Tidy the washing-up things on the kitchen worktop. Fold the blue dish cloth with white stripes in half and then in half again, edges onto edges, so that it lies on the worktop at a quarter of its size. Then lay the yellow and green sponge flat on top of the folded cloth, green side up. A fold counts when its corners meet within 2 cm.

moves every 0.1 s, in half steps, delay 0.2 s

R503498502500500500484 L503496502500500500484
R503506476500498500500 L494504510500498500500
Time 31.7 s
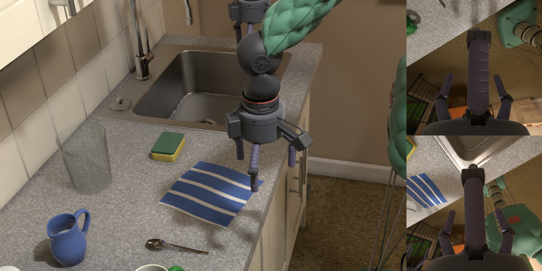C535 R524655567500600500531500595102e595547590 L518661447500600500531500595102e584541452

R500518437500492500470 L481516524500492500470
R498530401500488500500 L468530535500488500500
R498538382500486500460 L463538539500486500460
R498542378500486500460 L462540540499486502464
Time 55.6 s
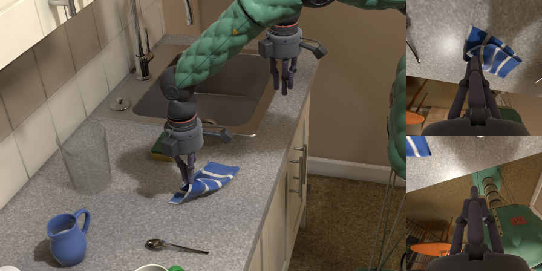C535 R539666538500600500503500600026e595547574 L479694489500600500457500590004e546578473

L496548491
L500540496499500502532
L502526501
hold
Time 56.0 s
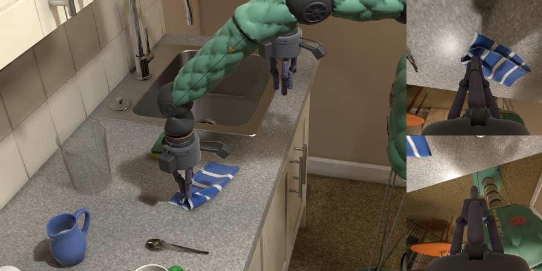C535 R539666538500600500503500600025e595547574 L477702486501600500457500590004e543585473

hold
hold
hold
hold
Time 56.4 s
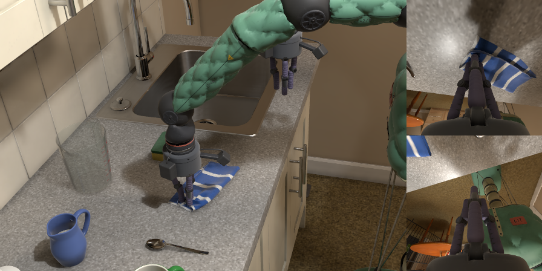C535 R539666538500600500503500600025e595547574 L477707486500600500457500590018e542588473

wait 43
L503492499
L501466498
L500438496
L498414496
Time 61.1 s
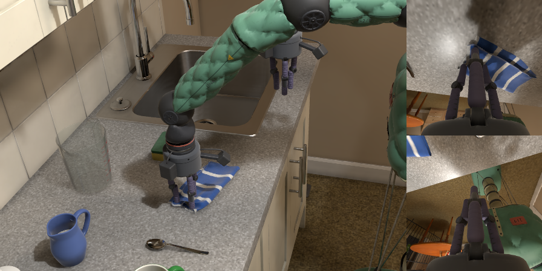C535 R539666538500600500503500600026e595547574 L477707486500600500457500590036e542588473

L500412496
L501434498
hold
L502486501501500498500
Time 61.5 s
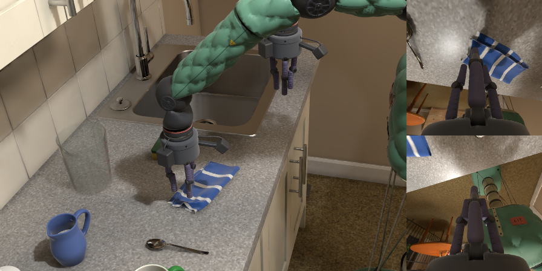C535 R539666538500600500503500600026e595547574 L476698485500600500457500590036e545580472

hold
hold
L504496500
hold
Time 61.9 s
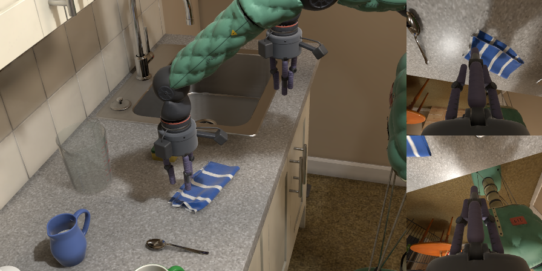C535 R539666538500600500503500600025e595547574 L476692485500600500457500590036e546578472

L502496504500498500504
L491500515498484499500
L480502530498468499500
L473508542498456499500
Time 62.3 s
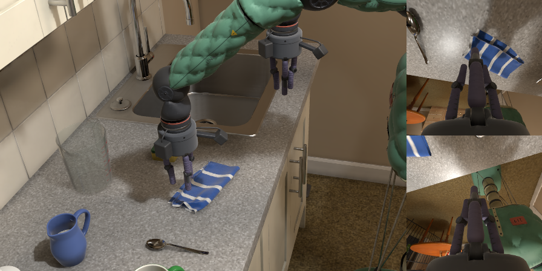C535 R539666538500600500503500600026e595547574 L476692485500600500456500590036e546578472

L472514544497450498506
L478528538497450498500
L484538528497448498500
L492546518498450499500
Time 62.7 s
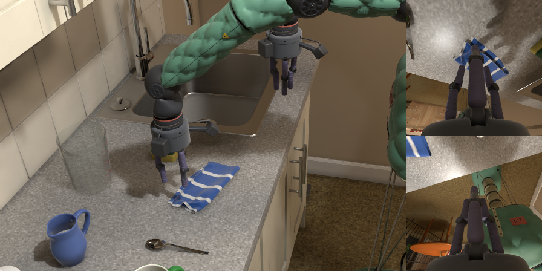C535 R539666538500600500503500600025e595547574 L472694490501600499439502579046e543583476

L497550510498450499500
L500546504498460499500
L503540502498472499500
L503532502499484502500
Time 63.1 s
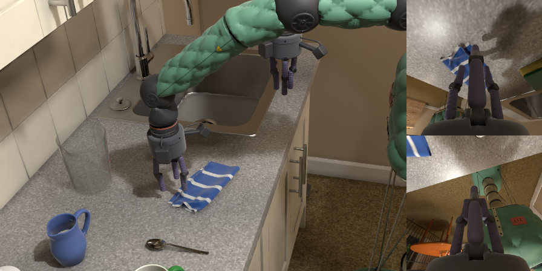C535 R539666538500600500503500600026e595547574 L469702494504600498417504555046e540592480

L503524502499492502494
L502514504
L501504503500500500488
L501498505
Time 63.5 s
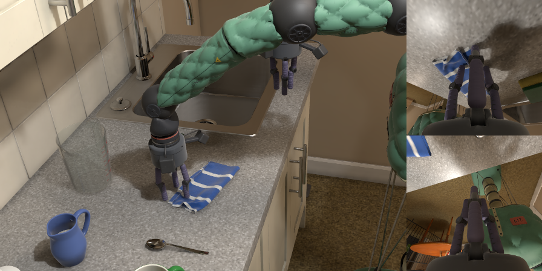C535 R539666538500600500503500600026e595547574 L469708494504600498412504547046e539597481

L501496505500502500486
L502498508
L502498508
hold
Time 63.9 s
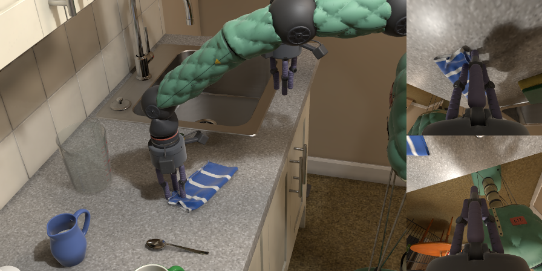C535 R539666538500600500503500600026e595547574 L469708495504600498412505547028e538598481

hold
hold
hold
L502476504501500503500
L504452505502500504500
